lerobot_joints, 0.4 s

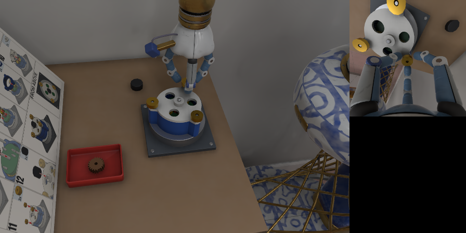R joints -5 31 -22 121 21 32 64, 437 -96 98, 0 0 -100, -12 -99 0, 30, tips 0 -23 146, 20 11 147, -20 11 146. Torso joints 573. Base. Camera 568 404 565, -14 -64 -75, -99 16 5
{"j1.pos": -4.7, "j2.pos": 30.6, "j3.pos": -22.2, "j4.pos": 121.1, "j5.pos": 21.0, "j6.pos": 31.8, "j7.pos": 64.5, "grip.pos": 21, "thumb_x.pos": 0.0, "thumb_y.pos": -23.0, "thumb_z.pos": 146.0, "index_x.pos": 20.4, "index_y.pos": 11.4, "index_z.pos": 146.5, "middle_x.pos": -20.3, "middle_y.pos": 11.4, "middle_z.pos": 146.0, "t1.pos": 573.1, "forward.pos": 0.0, "left.pos": 0.0, "turn_left.pos": 0.0}

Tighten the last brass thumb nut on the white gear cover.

{"j1.pos": 6.9, "j2.pos": 28.9, "j3.pos": -8.4, "j4.pos": 121.2, "j5.pos": 7.9, "j6.pos": 30.0, "j7.pos": 21.2, "grip.pos": 21, "thumb_x.pos": 0.0, "thumb_y.pos": -23.0, "thumb_z.pos": 147.0, "index_x.pos": 20.5, "index_y.pos": 11.5, "index_z.pos": 146.5, "middle_x.pos": -20.3, "middle_y.pos": 11.4, "middle_z.pos": 147.0, "t1.pos": 573.1, "forward.pos": 0.1, "left.pos": -0.1, "turn_left.pos": 0.0}
